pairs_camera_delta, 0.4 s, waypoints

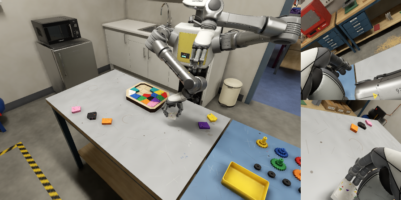R 125 83 958, -2 82 57, -98 -12 15, 43, tips 14 21 134, 26 79 135, 6 80 135, -11 45 63. L 203 -161 748, 0 81 58, 42 -53 74, 104, tips 9 10 133, 25 -112 135, 7 -113 135, -11 -113 131. Base. Camera 1543, 0 -81 -58

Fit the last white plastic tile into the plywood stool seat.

R: position x=-37 y=-55 z=+60 rotation rx=-1.6 ry=-32.3 rz=-24.5 grip=-15 thumb thumb_x=+1 thumb_y=+15 thumb_z=-2 index index_x=-1 index_y=-7 index_z=-2 middle middle_x=+0 middle_y=-7 middle_z=-2 ring ring_x=+0 ring_y=+1 ring_z=-2 | L: position x=+0 y=-1 z=+0 rotation rx=-0.1 ry=+0.0 rz=-0.1 | base forward=+0 left=+0 turn_left=+0.0
